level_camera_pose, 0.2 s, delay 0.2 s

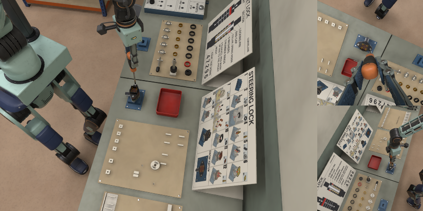R -100 715 600, 0 100 0, -47 0 88, 31. Base. Camera 1768, 0 87 49, 100 0 0
R475679400500600500453500588031 B500500500

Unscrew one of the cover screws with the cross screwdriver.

R475679400500600500543500590022
